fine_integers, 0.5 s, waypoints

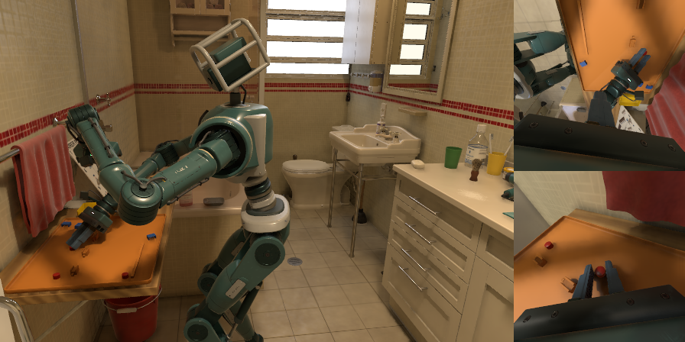R 522 236 24, 50 65 -58, 80 -61 0, 23. L 381 242 249, -3 -41 -91, 100 -8 0, 0. Base. Camera -86 1221 590, 3 -95 -30, -100 -4 2
52247,23589,2366,-22189,-11001,-11527,2254,38138,24221,24893,20758,19163,-4422,0,0,0,0

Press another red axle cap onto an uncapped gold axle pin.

52125,23354,3602,-22131,-10964,-11603,805,38196,24217,24890,20758,19163,-4423,0,-2,-3,-3
